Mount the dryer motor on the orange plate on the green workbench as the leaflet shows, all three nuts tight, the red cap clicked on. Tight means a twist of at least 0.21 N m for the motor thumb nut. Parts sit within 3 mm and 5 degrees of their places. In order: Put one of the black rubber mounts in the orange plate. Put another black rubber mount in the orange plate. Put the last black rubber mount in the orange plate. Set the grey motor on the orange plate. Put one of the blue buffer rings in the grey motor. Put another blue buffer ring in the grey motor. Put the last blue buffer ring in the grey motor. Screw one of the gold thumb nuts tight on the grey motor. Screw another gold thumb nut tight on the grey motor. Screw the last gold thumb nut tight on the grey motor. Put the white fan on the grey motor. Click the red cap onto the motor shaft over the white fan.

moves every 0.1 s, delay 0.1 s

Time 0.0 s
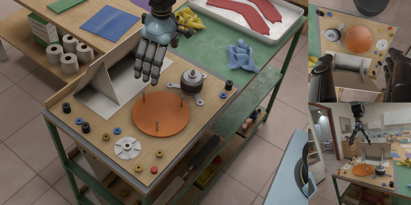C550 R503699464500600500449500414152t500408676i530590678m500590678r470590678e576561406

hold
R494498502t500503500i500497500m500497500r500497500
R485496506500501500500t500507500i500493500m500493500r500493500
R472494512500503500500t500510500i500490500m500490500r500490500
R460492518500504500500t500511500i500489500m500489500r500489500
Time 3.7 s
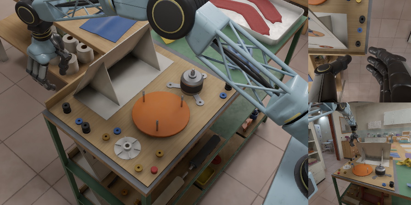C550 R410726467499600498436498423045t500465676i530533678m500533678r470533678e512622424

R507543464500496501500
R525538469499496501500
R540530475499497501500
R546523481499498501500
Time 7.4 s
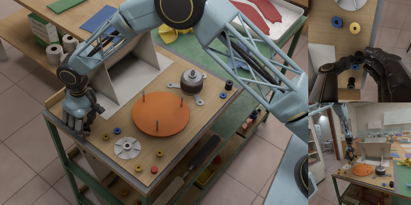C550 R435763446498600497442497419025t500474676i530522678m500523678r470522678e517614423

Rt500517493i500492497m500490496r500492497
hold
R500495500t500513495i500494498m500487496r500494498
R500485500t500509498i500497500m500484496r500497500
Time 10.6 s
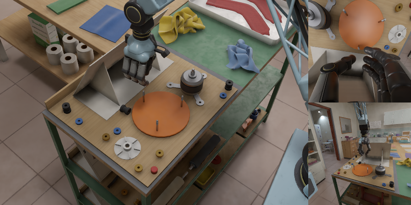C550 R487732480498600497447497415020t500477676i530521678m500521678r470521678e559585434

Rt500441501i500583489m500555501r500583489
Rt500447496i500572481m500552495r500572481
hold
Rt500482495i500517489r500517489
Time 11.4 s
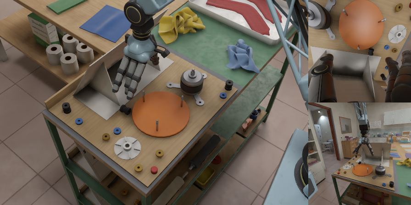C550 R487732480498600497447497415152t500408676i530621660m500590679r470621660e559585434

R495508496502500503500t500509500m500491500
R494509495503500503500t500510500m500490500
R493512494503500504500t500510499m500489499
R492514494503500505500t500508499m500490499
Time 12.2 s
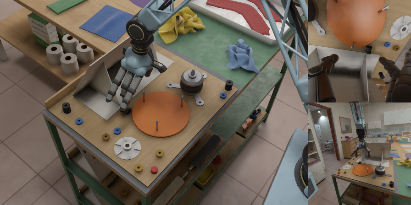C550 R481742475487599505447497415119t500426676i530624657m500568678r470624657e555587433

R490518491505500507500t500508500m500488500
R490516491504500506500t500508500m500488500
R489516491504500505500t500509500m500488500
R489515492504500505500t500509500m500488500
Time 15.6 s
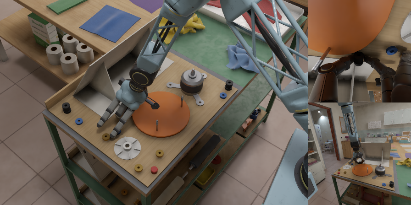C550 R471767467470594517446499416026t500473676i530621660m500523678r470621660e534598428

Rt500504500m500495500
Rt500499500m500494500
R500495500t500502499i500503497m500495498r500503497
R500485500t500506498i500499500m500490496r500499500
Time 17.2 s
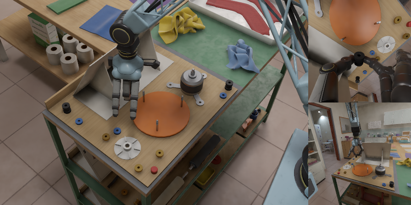C550 R477736462501600499495499400017t500477675i530607671m500517677r470599675e553586430

R511502487504470478500
R511503486507470478500
R512502486510470479500
R512502486511470480500
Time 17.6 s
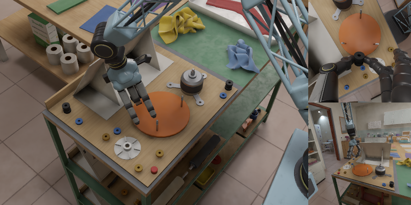C550 R483736457529595511537500407017t500477675i530603673m500517677r470598675e541589425

R514503486513470481500
R514503485516470483500
R515503484518469486500
R516502483519469487500
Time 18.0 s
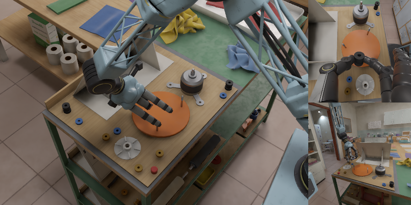C550 R489737452540581543573500432017t500477675i530602673m500517677r470598676e530589411

R518502484520470489500
R518504484521470491500e473508461
R518504485521470494500e472514466
R517504486520471496500e469521469
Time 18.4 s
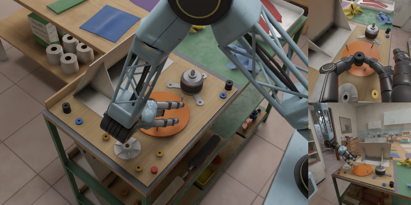C550 R495737447524558578596500470017t500477675i530602673m500517677r470598676e520589394

R514503488517476498500e471524475
R509503491512483500500
R506503495507491500500
Rt500507498i500499500m500490497r500499500
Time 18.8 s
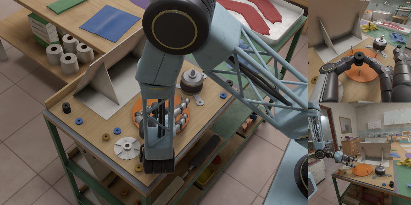C550 R500738442495537593600500505017t500477675i530602673m500517677r470598676e509597384

R501500500501499500500m500491497
R500500500t500504499i500499500m500496499
Ri500499500m500495499r500502499
Rr500504498
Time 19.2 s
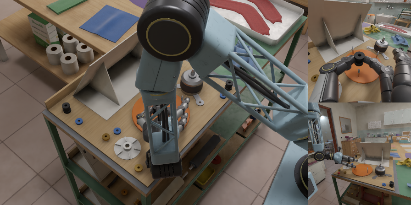C550 R501738442492535594600500508017t500477675i530601674m500518678r470596676e508599383

Ri500500499m500494498r500504498
hold
Ri500502499r500503498
hold
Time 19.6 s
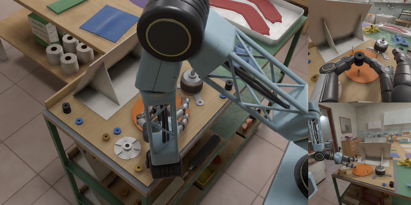C550 R501738442492535594600500508018t500477675i530600673m500518678r470600674e508599383

hold
R501509500501503499500
R501518500501505498500
R500524500501505498500
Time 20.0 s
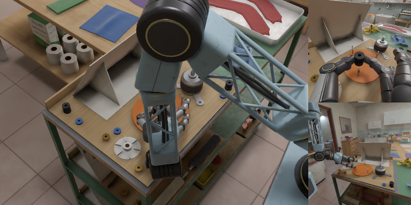C550 R501739442494534594600500507018t500477675i530602673m500518678r470602673e506600383

R500523499500504498500
R501518499
R500513500
R500510501e496510506
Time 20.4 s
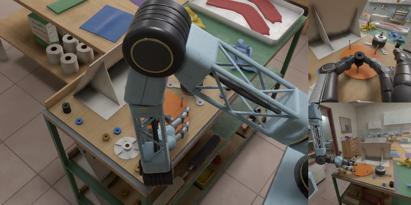C550 R501749442500534594600497501018t500477675i530602673m500518678r470602672e500610383

R500510501
R500515500
R500520500
R500522500
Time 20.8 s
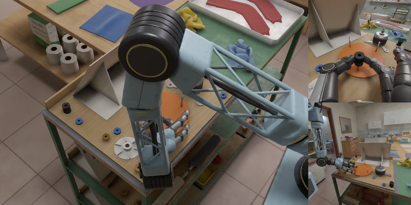C550 R501754442500534594600497501018t500477675i530602673m500518678r470602672e498615384

R501520500
R501514500
R500509500
R500505500
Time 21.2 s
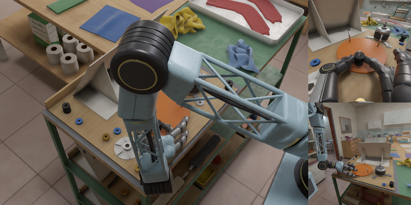C550 R501762442500534594600497501018t500477675i530602673m500518678r470602672e493624385

hold
hold
hold
Rt500502499m500497499
R500499500t500499500m500499500
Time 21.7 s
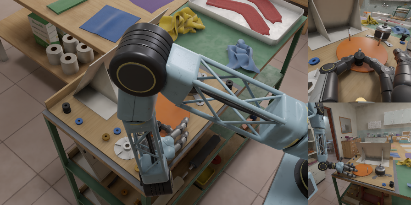C550 R501763442500534594600497501018t500477675i530602673m500518678r470602672e493625385

R500498500m500501500
R500497501t500499500
R501490501t500499500m500501500
R501481500m500501500e509481501
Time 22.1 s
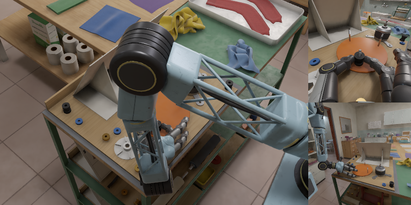C550 R501762442500534594600497501021t500475676i530602673m500520678r470602672e493624385

R501468500t500495500i500501499m500505500r500501499e516468500
R502460502499502500500t500490500i500512493m500510500r500512493e523458500
R510462507495508500500t500487500i500515490m500513500r500517489e532450508
R520468514490515500500t500491500i500515490r500517488
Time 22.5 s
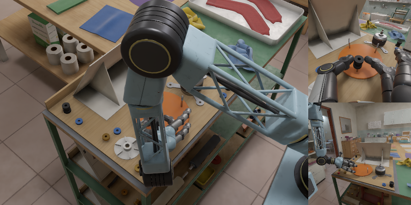C550 R502748442502535594600497499033t500469676i530608670m500526678r470608669e500611385

R528477520485520502500t500496500i500512491r500512491e545451522
R533486523483523504500t500501500i500509493r500507494e545457524
R535492524482525504500t500501500i500506495r500504497
R535495524482525506500r500502498
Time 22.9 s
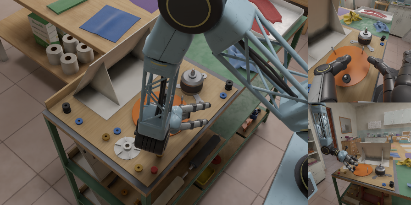C550 R515740450526554580596497471046t500464676i530622659m500534678r470623658e517591393

R534495524484523508500
R534495523485522508500i500501499
R531496521486521509500
R528497521488520510500
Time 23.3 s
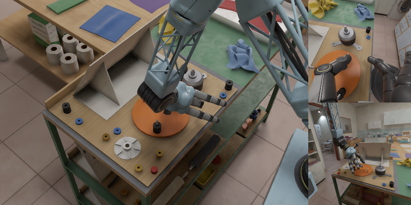C550 R530739459542573554581497442046t500464676i530624657m500534678r470624657e536581405

R529497520489520510500
R529497520490519510500
R529499521491518511500
R529500521492518511500
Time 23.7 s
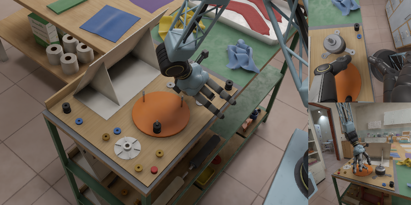C550 R542738467542586530562497422046t500464676i530625657m500534678r470624657e553575415

R528500522493517511500
R527502523494516511500
R527504523495516511500
R527504523495516512500
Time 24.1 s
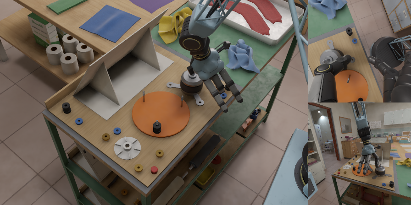C550 R553739477533594512541497409046t500464676i530625657m500534678r470624657e569574424

R527505525496515512500
R527507529497515512500
R526509530497515512500
R525512532498515512500
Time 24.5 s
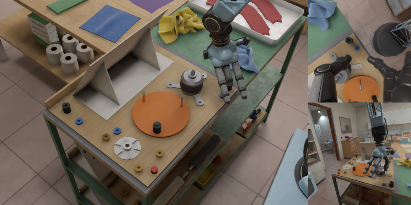C550 R564741488518598501519497402046t500464676i530625657m500534678r470624657e585576434

R526519532498515513500
R523523528499512511500
R514522516500507507500
R504516505
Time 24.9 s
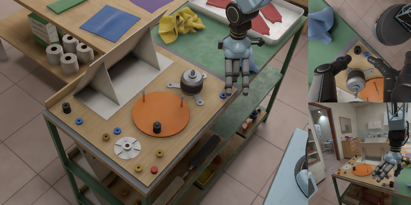C550 R574749500502600496500496400046t500464676i530625657m500534678r470624657e603583445

R500508499
hold
hold
hold
